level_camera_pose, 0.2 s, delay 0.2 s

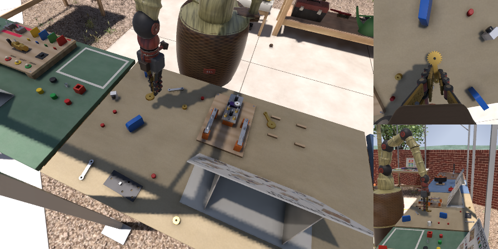R -116 587 571, -1 100 0, -85 -1 53, 12. Base. Camera 1501, 3 83 55, 100 -4 0
R471647393499600500415499553012 B500500500

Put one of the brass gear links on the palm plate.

R494642385500600500403500475000
